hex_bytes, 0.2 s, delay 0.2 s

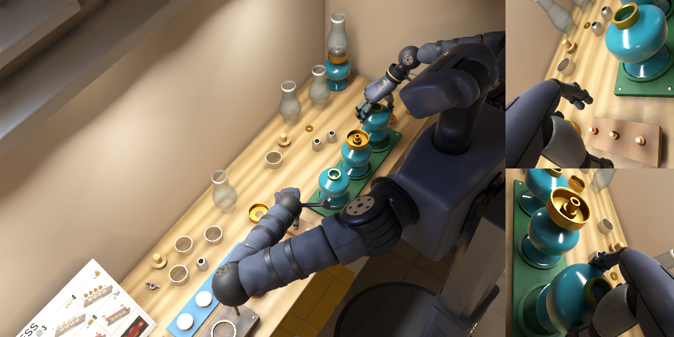R 270 1327 1202, 0 100 0, -96 0 -29, 93, tips 15 -5 124, 24 102 125, 6 102 126, -10 43 56, -22 41 51. L -23 1371 857, 0 100 0, 1 0 -100, 81, tips 15 1 124, 24 -95 125, 6 -95 125, -10 -40 66, -21 -40 59. Base. Camera 1479, -9 79 60, 99 11 0

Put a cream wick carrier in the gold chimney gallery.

8057FA8008028037F330980080080080080080080080080080080080080080080080080B80F7F98067ED28A800800800800800800800800800800800800800800800800800800
